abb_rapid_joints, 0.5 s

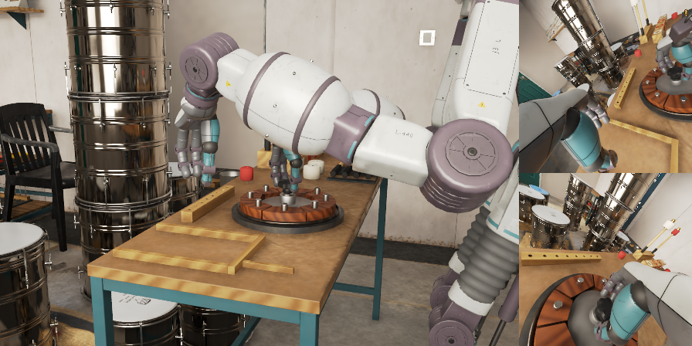R joints 21 -5 -49 107 -38 -115 81, 470 102 89, 0 0 -100, 67 -74 0, 52, tips 21 22 153, 34 95 155, 9 95 154. L joints 16 35 9 110 58 -83 -32, 571 386 165, 0 0 -100, -76 64 0, 57, tips 21 -19 153, 34 -96 155, 9 -97 155. Torso joints 540. Camera 103 1283 390, 34 -91 -22, -94 -35 1
T_ROB_R: MoveAbsJ [20.9,-4.5,-49.4,106.8,-37.9,-115.2,80.9], vmax, fine, tool0;
T_ROB_R: g_MoveTo 52.3;
T_ROB_R: Set_thumb [20.6,21.8,152.7];
T_ROB_R: Set_index [34.4,94.6,154.9];
T_ROB_R: Set_middle [9.0,94.5,154.4];
T_ROB_L: MoveAbsJ [15.7,34.8,8.8,110.0,57.9,-82.5,-32.4], vmax, fine, tool0;
T_ROB_L: g_MoveTo 56.5;
T_ROB_L: Set_thumb [21.4,-19.4,153.1];
T_ROB_L: Set_index [33.7,-96.2,154.7];
T_ROB_L: Set_middle [9.0,-96.6,154.6];
Set_torso [540.4];

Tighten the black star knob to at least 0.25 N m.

T_ROB_R: g_MoveTo 61.9;
T_ROB_R: Set_thumb [21.7,17.1,153.7];
T_ROB_R: Set_index [33.6,99.0,154.9];
T_ROB_R: Set_middle [9.0,99.0,154.4];
T_ROB_L: Set_thumb [21.3,-18.7,153.1];
T_ROB_L: Set_index [33.7,-96.1,154.7];
T_ROB_L: Set_middle [8.9,-96.7,154.6];
